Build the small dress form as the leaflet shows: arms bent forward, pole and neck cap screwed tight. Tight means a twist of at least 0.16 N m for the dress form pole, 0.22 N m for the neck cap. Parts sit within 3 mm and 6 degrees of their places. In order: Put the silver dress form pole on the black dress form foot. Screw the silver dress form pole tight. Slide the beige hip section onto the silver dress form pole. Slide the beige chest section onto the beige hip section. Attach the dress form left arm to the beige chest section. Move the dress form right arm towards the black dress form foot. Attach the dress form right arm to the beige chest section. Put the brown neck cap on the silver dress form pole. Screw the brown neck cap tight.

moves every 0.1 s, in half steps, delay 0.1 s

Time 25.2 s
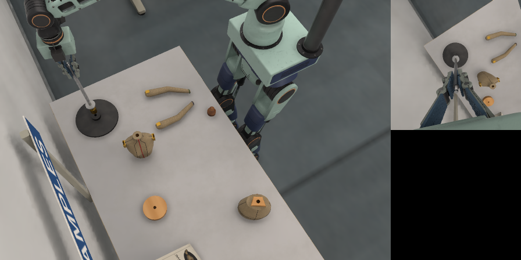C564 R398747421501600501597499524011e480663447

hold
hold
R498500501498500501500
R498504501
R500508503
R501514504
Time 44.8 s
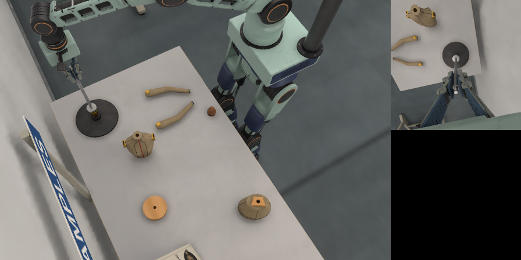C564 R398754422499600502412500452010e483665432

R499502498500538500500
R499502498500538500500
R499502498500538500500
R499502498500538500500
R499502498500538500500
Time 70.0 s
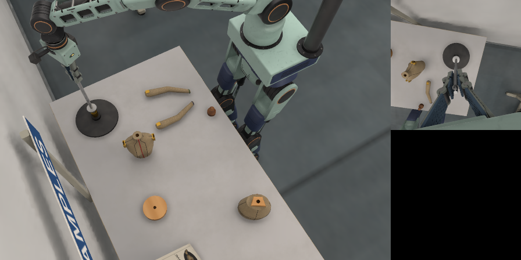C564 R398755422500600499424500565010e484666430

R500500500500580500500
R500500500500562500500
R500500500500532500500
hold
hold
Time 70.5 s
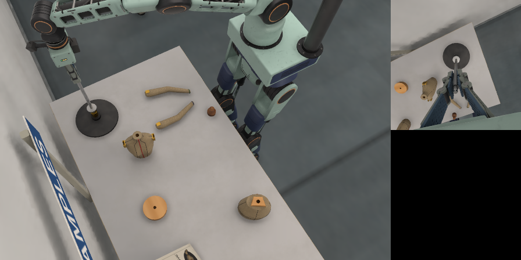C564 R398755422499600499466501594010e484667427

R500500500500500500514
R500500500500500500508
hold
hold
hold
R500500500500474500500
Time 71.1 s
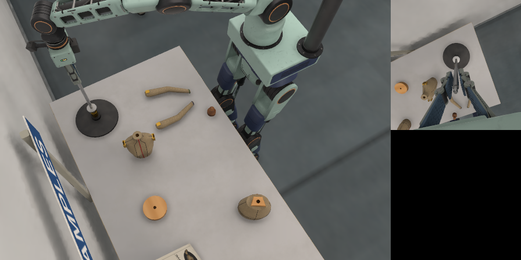C564 R398755422499600499466501594018e484667427

R500500500500426500500
R500500500500392500500
R500500500500380500500
R500500500500380500500
R498500501500380500500
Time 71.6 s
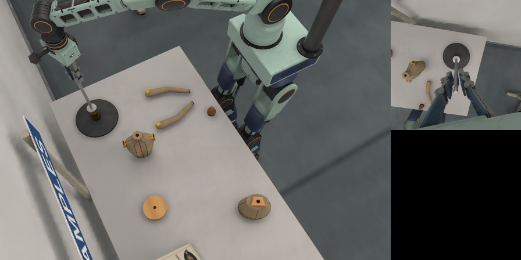C564 R398755422500600499413501550018e483666430

R500500500500378500500
R500500500500378500500
R500500500500380500500
R500500500500382500500
R500500500500380500500
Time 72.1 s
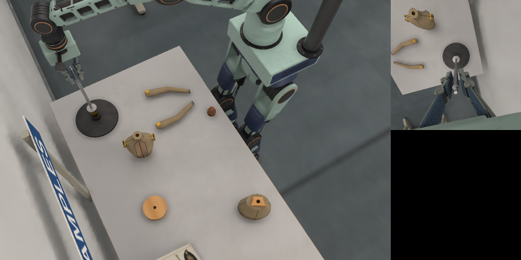C564 R398755422500600500417500444018e482665436

R502500499502380499500
R501500502502382499500
R500500500499380498500
R501500502499406498500
R500500500500454500500
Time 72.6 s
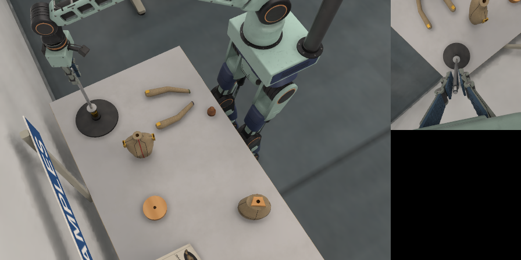C564 R398755422500600501515501401018e481665441

hold
hold
hold
hold
R500500500500500500482
hold
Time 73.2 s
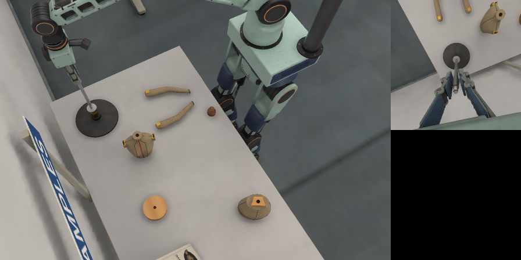C564 R398755422500600501535501406018e481665441

hold
hold
hold
hold
hold
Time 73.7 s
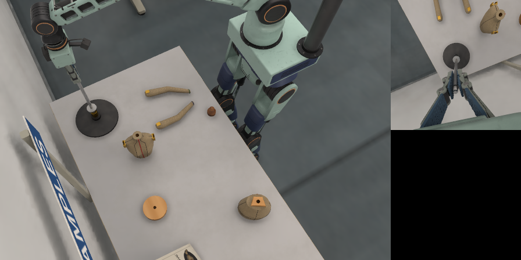C564 R398755422500600501535501406010e481665441

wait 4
R500500500500518500500
R500500500500550500500
R500500500500572500500
R500500500500580500500
R500500500500582500500
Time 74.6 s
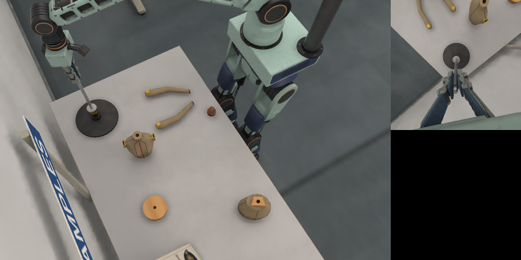C564 R398755422501600501497501400010e481665440

R500500500500580500500
R500500500500580500500
R500500500500578500500
R500500500500580500500
R500500500500580500500
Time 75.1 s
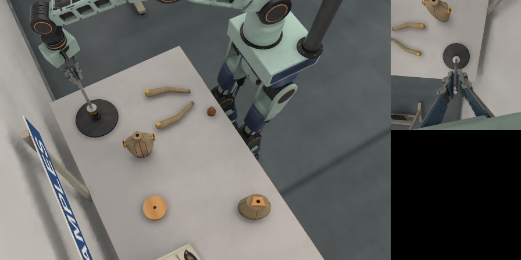C564 R398755422501600500429501429010e481666437

R500500500500580500500
R500500500500578500500
R500500500500580500500
R500500500501578502500
R501500502503578500500
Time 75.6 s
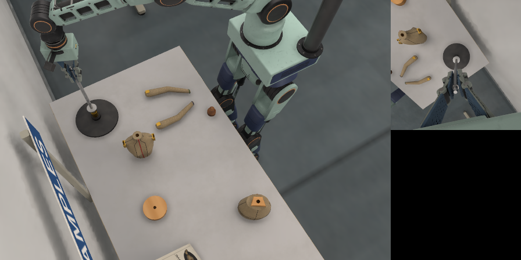C564 R398755422501600499400501496010e482666434

R500502500502580499500
R500502500500580500500
R501502502500580500500
R500500500500580500500
R500500500500578500500
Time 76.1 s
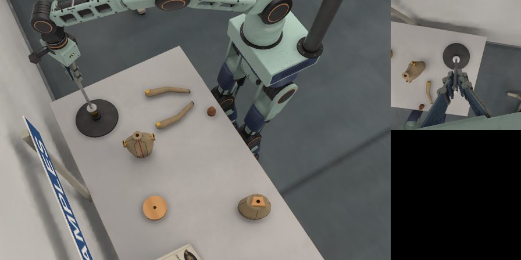C564 R398755422500600499425501566010e483666430

R500500500500578500500
R500500500500562500500
R500500500500530500500
hold
hold
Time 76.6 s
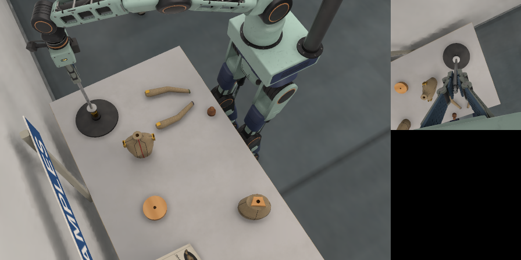C564 R398755422499600499465501594010e484667427

R500500500500500500514
R500500500500500500508
hold
hold
hold
R500500500500474500500
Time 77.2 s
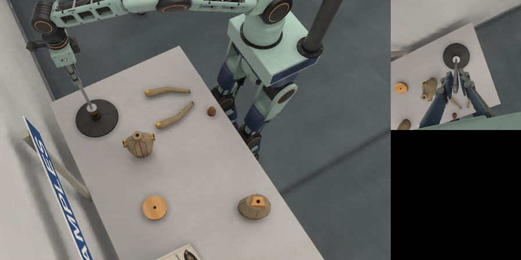C564 R398755422499600499466501594018e484667427

R500500500500426500500
R500500500500392500500
R500500500500380500500
R500500500500380500500
R500500500500380500500
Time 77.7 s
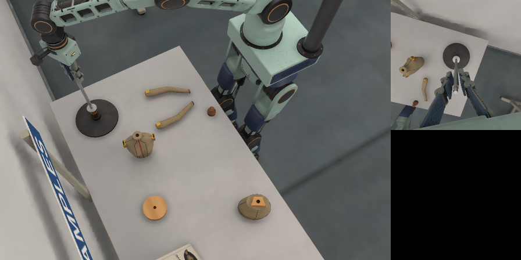C564 R398755422500600499408501540018e483666431

R500500500500380500500
R499498498500378500500
R500498500500380500500
R500500500500382500500
R501502502500380500500
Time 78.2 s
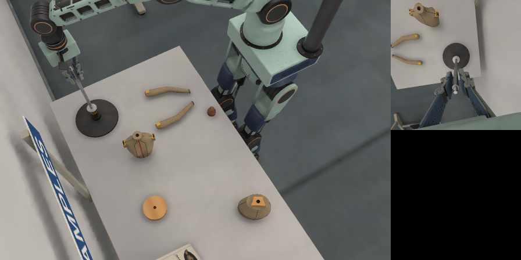C564 R398755422501600500424500435018e482665436

R500500500502378499500
R501500502502380499500
R500502500499382498500
R500500500499406498500
R500500500500454500500
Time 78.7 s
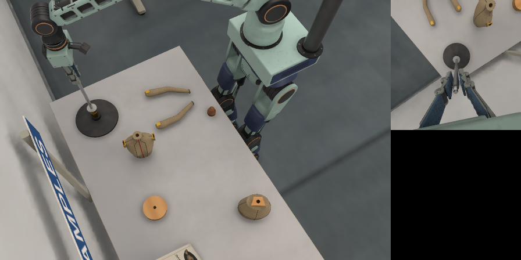C564 R398755422501600501524500403018e481665441

R502500499
hold
hold
hold
R500500500500500500482
hold
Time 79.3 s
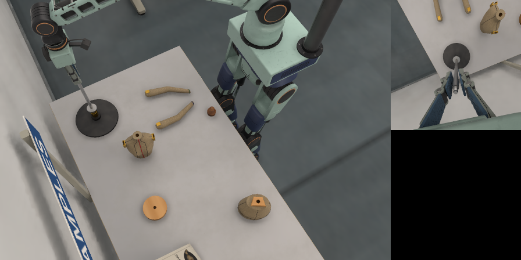C564 R398755422500600501534501406018e481665442

hold
hold
hold
hold
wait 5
R500500500500518500500
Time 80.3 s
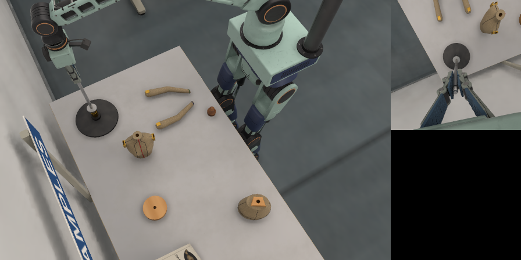C564 R398755422500600501535501406010e481665442

R500500500500550500500
R500500500500572500500
R500500500500578500500
R500500500500580500500
R500500500500580500500
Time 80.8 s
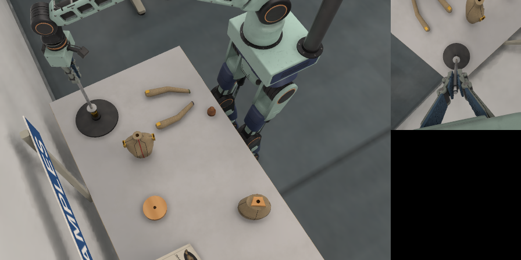C564 R398755422501600501489501401010e481665439

R500500500500580500500
R500500500500580500500
R500500500500580500500
R500500500500578500500
R500500500500580500500
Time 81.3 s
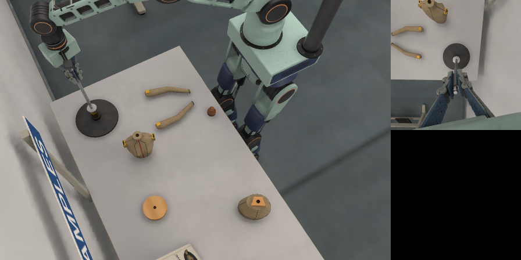C564 R398755422501600500424501435010e482666436

R500500500500580500500
R500500500500580500500
R500500500502580499500
R500500500502580499500
R500500500500580500500
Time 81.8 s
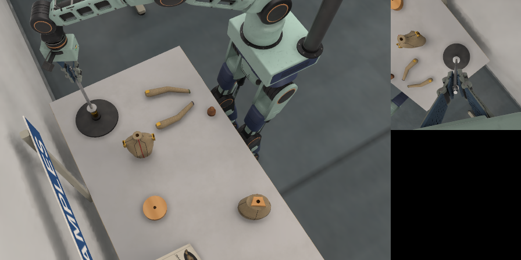C564 R398755422501600499400501504010e482666433

R500500500501580502500
R500500500501580502500
R500500500500578500500
R500500500500578500500
R500500500500580500500
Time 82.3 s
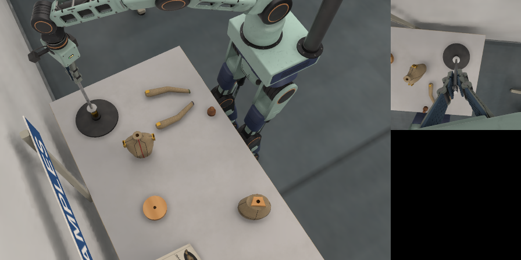C564 R398755422500600499429501571010e484666430

R500500500500564500500
R500500500500530500500
hold
hold
R500500500500500500514
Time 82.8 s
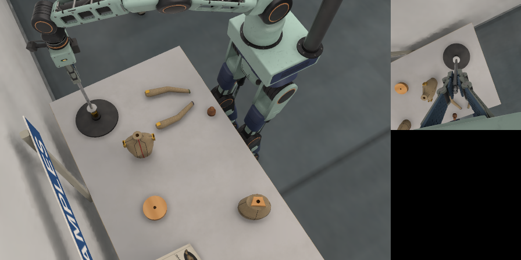C564 R398755422499600499466501594010e484667427

R500500500500500500508
hold
hold
hold
R500500500500474500500
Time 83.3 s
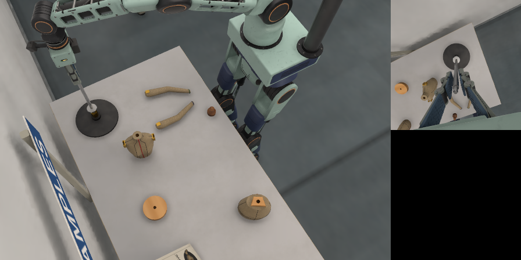C564 R398755422499600499466501594018e484667427

R500500500500426500500
R500500500500392500500
R501500502500380500500
R501500502500378500500
R500500500500380500500
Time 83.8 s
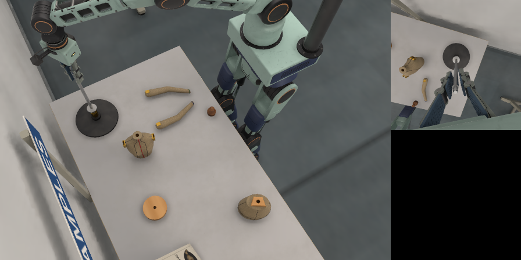C564 R398755422500600499409501540018e483666431

R499500498500380500500
R500498500500380500500
R501498502500378500500
R500500500500380500500
R500502500500382500500
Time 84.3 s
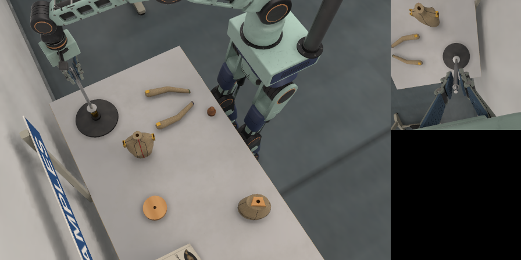C564 R398755422501600500424500435018e482665436

R500502500502380499500
R500500500502380499500
R502500499500382500500
R500500500500406500500
R501498502500454500500
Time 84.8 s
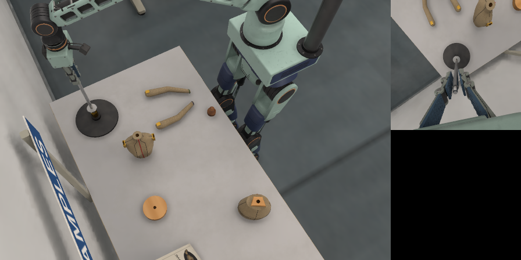C564 R398755422500600501523501403018e481665441

hold
hold
R499500498
hold
hold
hold
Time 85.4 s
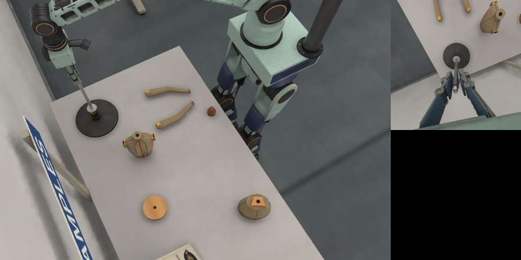C564 R398755422500600501534501406018e481665441

R500500500500500500482
hold
hold
hold
hold
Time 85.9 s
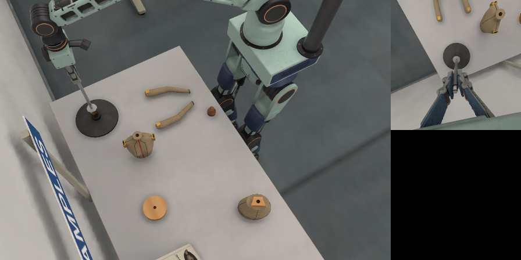C564 R398755422500600501534501406010e480665441

hold
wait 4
R501500502500516500500
R501500502500548500500
R500500500500572500500
R500500500500580500500
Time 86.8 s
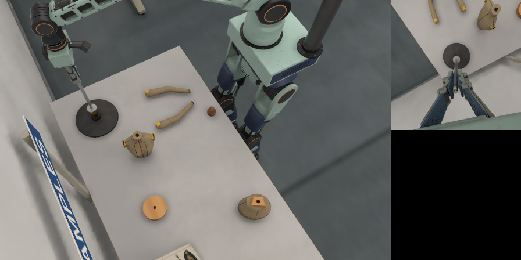C564 R398755422501600501518501402010e481665441

R500500500500580500500
R500500500500578500500
R501500502500578500500
R501500502500580500500
R500500500500580500500
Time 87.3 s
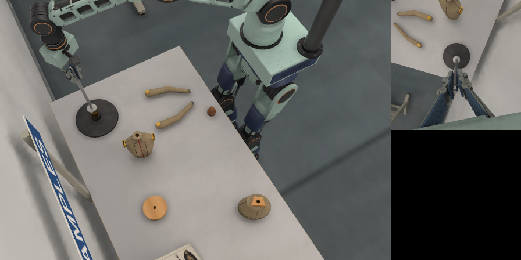C564 R398755422501600500446501416010e481666438

R500500500500578500500
R500500500500578500500
R500500500500580500500
R500500500500580500500
R500500500500580500500
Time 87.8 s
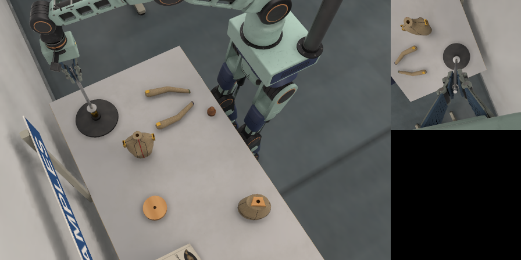C564 R398755422501600499403501475010e482666435

R502500499500580500500
R502500499500580500500
R500502500500580500500
R500502500502580499500
R500502500502578499500
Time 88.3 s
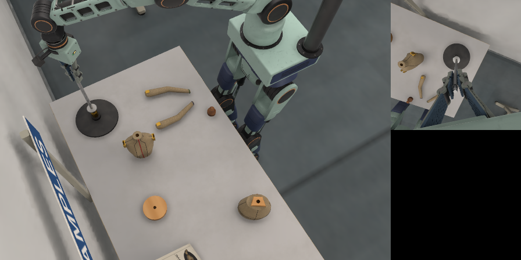C564 R398755422500600498412501547010e483666431

R502502499500580500500
R502502499500580500500
R500502500500560500500
R500500500500530500500
hold
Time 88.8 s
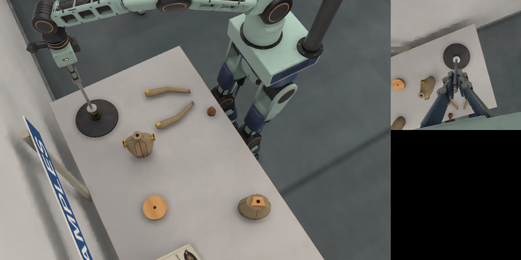C564 R398755422499600498462501593010e484666428

hold
R500500500500500500514
R500500500500500500508
hold
hold
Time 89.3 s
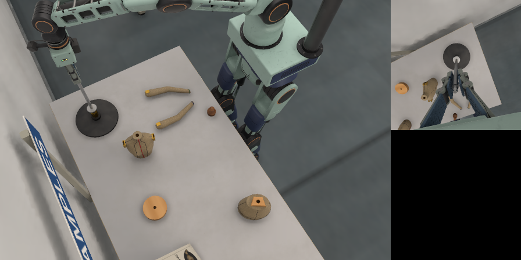C564 R398755422499600498466501594018e485666428

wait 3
R500500500502500499500
hold
R500500500503500497500
hold
hold
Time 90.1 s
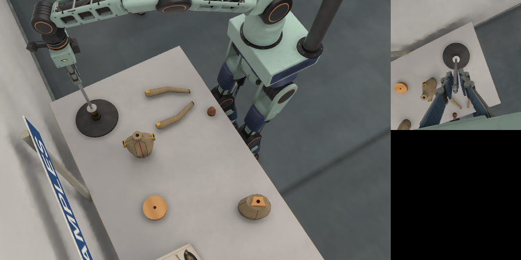C564 R398755422500600500466500594018e484668427

hold
R500500500500492500500
R500500500500450500500
R500500500500406500500
R498500501500384500500
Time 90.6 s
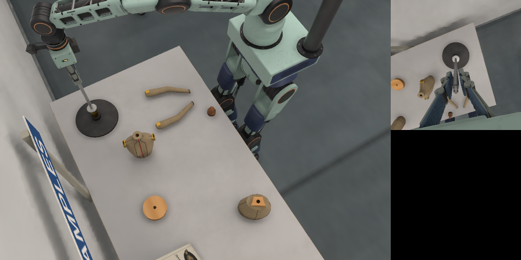C564 R398756422500600500452500588018e484668428

R499500498500380500500
R499500498498380501500
R502500499500382500500
R501500502500380500500
R499500498500378500500
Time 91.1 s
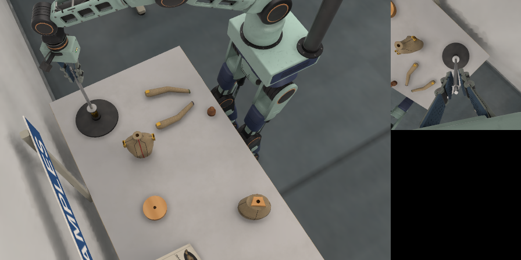C564 R398756422500600500400500497018e483665433

R498500501500380500500
R500500500500382500500
R500500500500382500500
R500500500500378500500
R500500500502378499500
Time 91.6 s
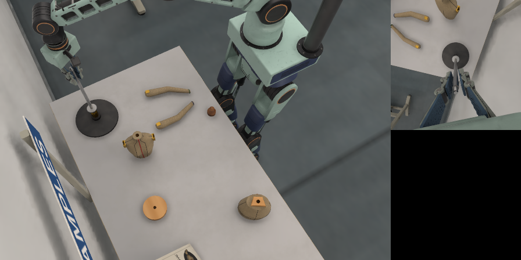C564 R398756422499600500459500409018e482664439

R500500503502390499500
R500500500499430498500
R500500500500474500500
R500500500500496500500
hold
